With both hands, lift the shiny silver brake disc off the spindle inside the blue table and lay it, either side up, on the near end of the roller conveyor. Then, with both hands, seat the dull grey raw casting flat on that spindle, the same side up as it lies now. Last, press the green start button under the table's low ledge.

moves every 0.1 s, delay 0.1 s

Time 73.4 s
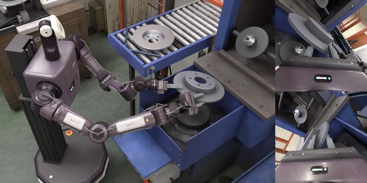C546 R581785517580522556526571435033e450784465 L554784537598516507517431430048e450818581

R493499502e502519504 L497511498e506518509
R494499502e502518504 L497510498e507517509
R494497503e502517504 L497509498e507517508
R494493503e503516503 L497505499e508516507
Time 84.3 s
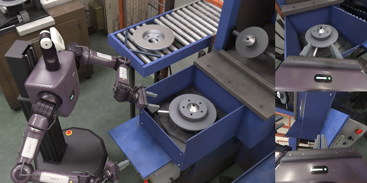C546 R483868474572522565512589457003e362822433 L524808534588545517511515402065e472808611

R483547517e499516515 L491485509504507500500
R486547518498500501500e502519516 L491486510504507500505
R488547520498501501500e505518516 L491486510504508500500
R490547521498501501500e507518516 L491487509503507500500
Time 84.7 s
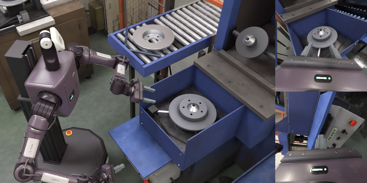C546 R476890481573525564510588454000e360828439 L520801538589544510499522403060e470810615

R492547522497501502500e509519518 L491487509502507501500
R494547522496502502500 L492488509502507501500
R495546524496502502500 L493488509501508501500
R497546525496501502500 L493489509501508501500
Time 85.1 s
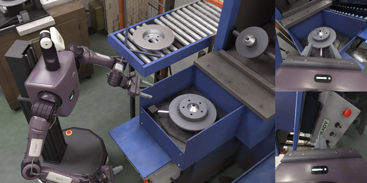C546 R473909490573528562508587451000e364837447 L517796541589545502489525404060e466815618

R500545525495502502500 L494490508500508501500
R502544524495503503500 L496492506499509501500
R504538522495502503500 L499494504498509501500
R506530518494502503500 L501497503498508501500
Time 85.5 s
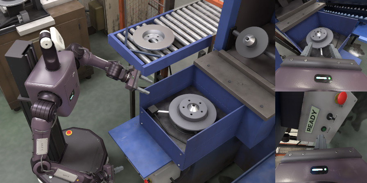C546 R473932502574535557503583445000e372845458 L514792544587547488474525407060e460825618

R507520512494503503500 L503500501498507501500e481523483
R506512508495502502500 L504502500498505501500
R503505504 L503501500
L501500500499501500500
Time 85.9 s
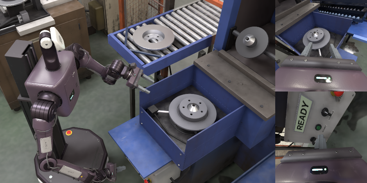C546 R476940507574542552499579439000e378849465 L516792544585549478465521409060e452835611

hold
hold
hold
hold
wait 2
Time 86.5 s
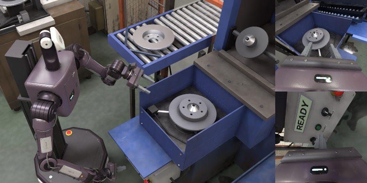C546 R476940507574542552499579438000e378849465 L516792544585548478464521409060e451835610

hold
R504502503
R508505506
R513507509 L499500500
R515508510
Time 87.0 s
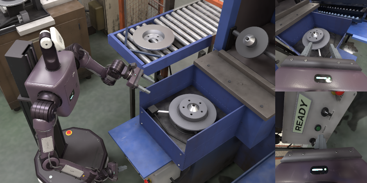C546 R479942509574542552499579438000e380850467 L516792544585548478464521409060e451835610

R516508510
R514508510
R513507510
R512506508
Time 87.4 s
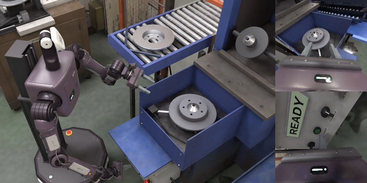C546 R486945514574542552499579439000e390851472 L516793544585548478464521409060e451835610

R510503507
R508500506
R507499505
R506500504
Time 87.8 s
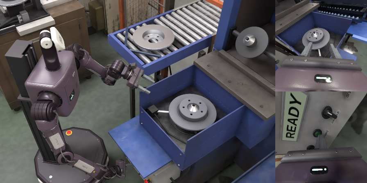C546 R490947516574542552499579438000e397851476 L516793544585548478464521409060e451835610

R505500504
R504499504
hold
hold
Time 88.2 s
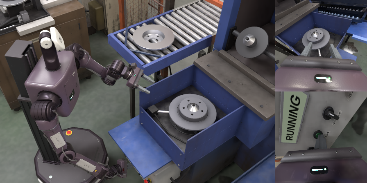C546 R492947518575542552499579438000e400851478 L516793544585548478464521409060e451835610

hold
R498499499
R493499496
R489499493
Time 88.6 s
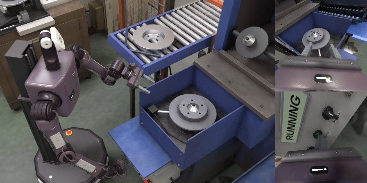C546 R491947517574542552499579438000e399851478 L516793544585548478464521409060e451835610

R485498491500500500515
R478495486
R474491482500500500534
R470488480
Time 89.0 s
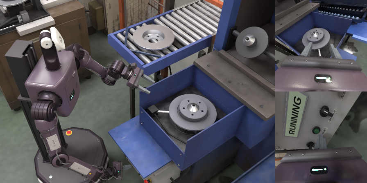C546 R485946513574542552499579438000e391851473 L517793544585548478464521409060e451835610

R468486479500500500540e462493482 L499499501
R469486479500500500540
R471487480500500499539
R476490484
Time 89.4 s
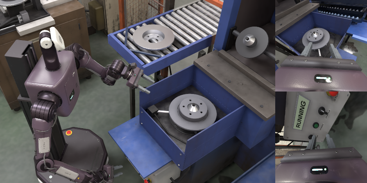C546 R470940502574543552498578438043e374848464 L516792544585548478464521409060e451835610

R483493489
R491496495
hold
hold
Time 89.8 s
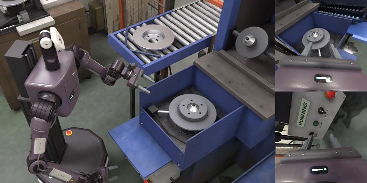C546 R464937498574542552499578438060e367845459 L516793544585548478464521409060e451835610

hold
R500499501
hold
hold
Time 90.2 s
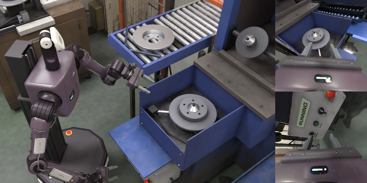C546 R464937498574542552499579438060e367845459 L516793544585548478464521409060e451835610

hold
hold
hold
hold
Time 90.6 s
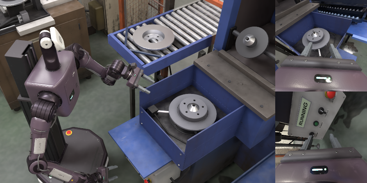C546 R464937498575542552499579438060e367845459 L516793544585548478464521409060e451835610

hold
hold
hold
hold
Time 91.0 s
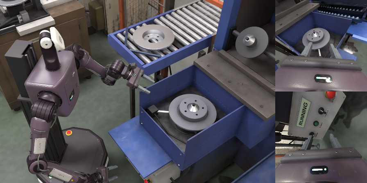C546 R464937498575542552499579438060e367845459 L516793544585548478464521409060e451835610

done
